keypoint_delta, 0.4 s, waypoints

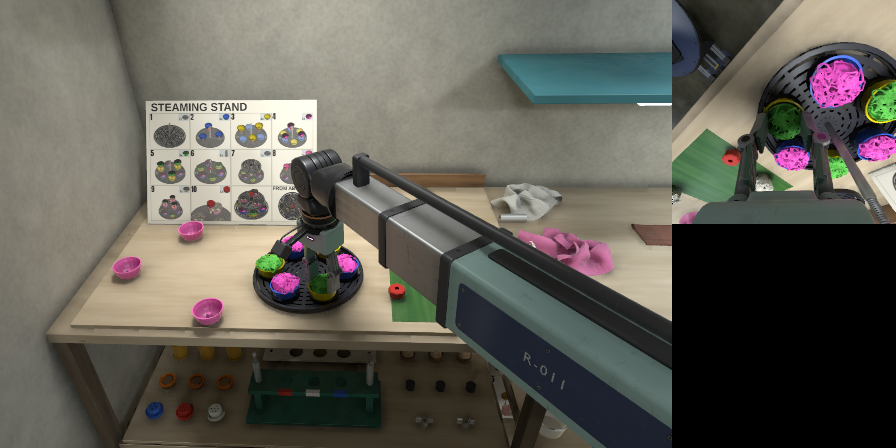R -41 594 717, 0 100 0, -75 0 66, 41. Base. Camera 1456, -1 55 84, 100 3 0

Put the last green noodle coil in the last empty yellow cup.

R500499500512500490488500510 B500500500
